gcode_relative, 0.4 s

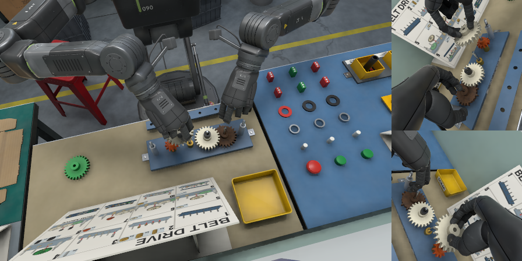R 555 -29 147, 0 0 -100, 84 55 0, 17, tips 16 31 124, 23 62 125, 5 62 124, -9 40 58, -21 40 53. L 512 125 105, 0 0 -100, -79 61 0, 34, tips 15 -22 124, 24 -71 126, 7 -71 125, -10 -41 65, -22 -40 58. Base. Camera 838 -24 673, -45 6 -89, 23 97 -5

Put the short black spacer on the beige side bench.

T1 G91 G1 X12.4 Y-88.0 Z-4.4 A0.0 B-0.1 C-6.3 S2.0
T1 M100 (ring) -0.9 1.1 -1.0
T1 M100 (little) -0.3 0.9 -1.0
T2 G91 G1 X31.4 Y-61.4 Z-14.1 A0.0 B0.3 C1.6 S33.4
T2 M100 (ring) -0.1 0.9 1.0
T2 M100 (little) 0.9 0.0 0.6
